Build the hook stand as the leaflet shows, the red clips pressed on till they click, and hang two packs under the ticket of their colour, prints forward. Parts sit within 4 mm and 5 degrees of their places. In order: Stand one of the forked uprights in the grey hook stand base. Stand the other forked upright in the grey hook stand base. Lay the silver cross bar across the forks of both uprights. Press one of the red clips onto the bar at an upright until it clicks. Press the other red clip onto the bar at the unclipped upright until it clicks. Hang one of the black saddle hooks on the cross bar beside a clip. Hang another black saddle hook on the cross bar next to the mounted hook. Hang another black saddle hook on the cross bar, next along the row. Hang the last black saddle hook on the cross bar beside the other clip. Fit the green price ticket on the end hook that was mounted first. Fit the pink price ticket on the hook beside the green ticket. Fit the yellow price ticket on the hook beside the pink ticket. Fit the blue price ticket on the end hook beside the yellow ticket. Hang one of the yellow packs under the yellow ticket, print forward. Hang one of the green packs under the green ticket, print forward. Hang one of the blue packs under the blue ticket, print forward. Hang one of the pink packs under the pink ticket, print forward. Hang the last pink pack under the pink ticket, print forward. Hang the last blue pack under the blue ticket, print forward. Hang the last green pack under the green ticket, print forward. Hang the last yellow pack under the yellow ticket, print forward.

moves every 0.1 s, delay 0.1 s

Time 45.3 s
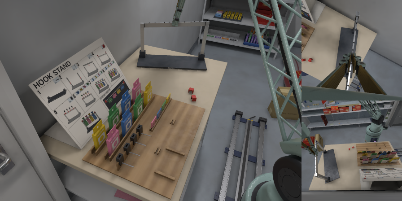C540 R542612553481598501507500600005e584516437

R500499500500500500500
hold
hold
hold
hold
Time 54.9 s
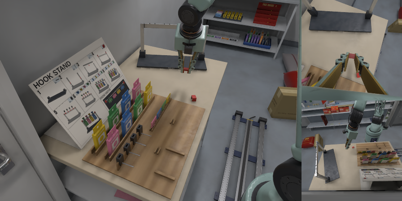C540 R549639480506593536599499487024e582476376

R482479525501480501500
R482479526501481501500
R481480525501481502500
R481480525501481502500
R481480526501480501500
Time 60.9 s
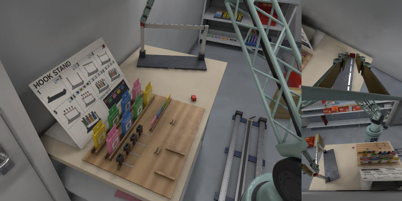C540 R499605554462593503508500600035e569523439

R525494464500500500503
R529500458
R529507456499499498500
R529513456499498497500
R528518457499497496500
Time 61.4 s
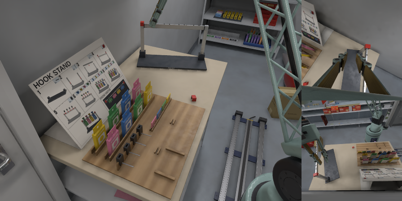C540 R513607532462592504507499600038e579500419

R527520459498496495500
R526522459498496495500
R525524460498496495500
R526524460498496495500
R526525460498496494500
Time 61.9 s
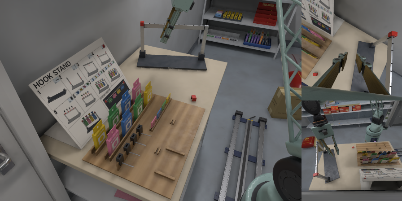C540 R529621507467594502501499600038e585489405

R526525459498496495500
R525525460499497495500
R526526461499497495500
R525525460498496495500
R525526460498496495500
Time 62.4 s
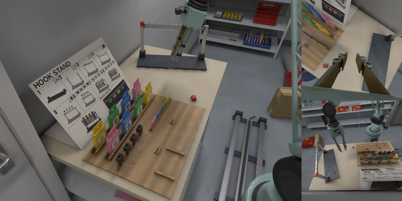C540 R542635486473596500495499600038e590483395

R524526460
R524526460499498497500
R525526460
R524526460
R524526462
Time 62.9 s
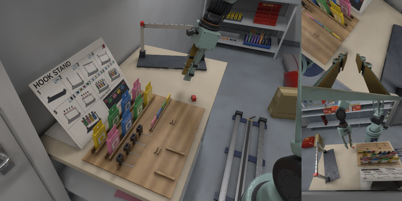C540 R554648466475597500493498600038e594479388

R521523467
R516518474
R510515483
R505512491
R502509497
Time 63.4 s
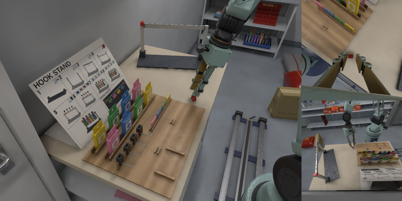C540 R562658454475597499492499600038e596479388

R501505499
R500503500499500499500
hold
hold
hold
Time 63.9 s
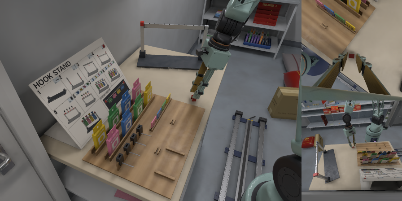C540 R562659454476597498492500600038e595479390

R500506500
R500512500
R500515500
R501513500
R501507500
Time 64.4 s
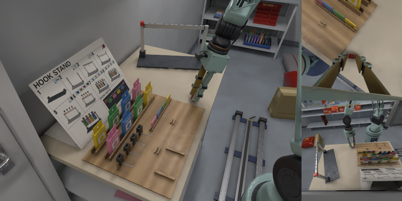C540 R562665454476597498492500600038e595482394

hold
R500500499
R500501500500500500479
R500500500
hold
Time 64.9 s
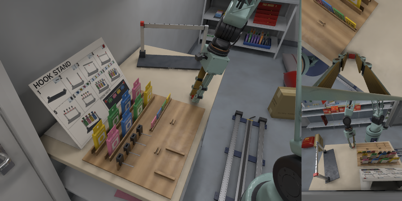C540 R562665454476597498492500600030e595482395

hold
hold
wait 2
R500500500500500500490
hold
hold
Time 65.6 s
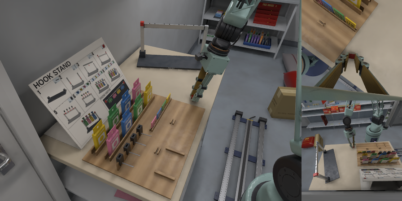C540 R562665454476597498492500600024e595482395

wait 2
R500494500
R500486501
R501473504
R503463510
R507458520500501500500
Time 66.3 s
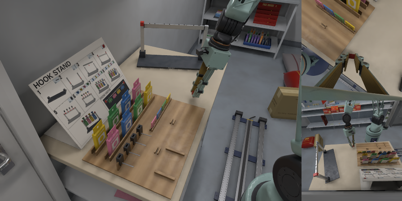C540 R562654456476597499493499600024e597478387

R509459530499502500500
R511462537499502500500
R512466541499502500500
R512468542500502500500
R512469544501502500500
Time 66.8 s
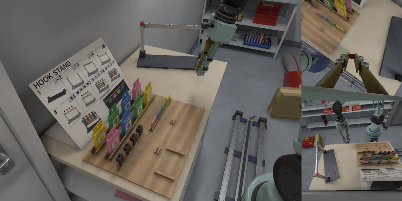C540 R568634474476597498496501600024e601477385

R511469544501503500500
R511471545501503500500
R512471545501503500500
R512472546
R512475547501502500500
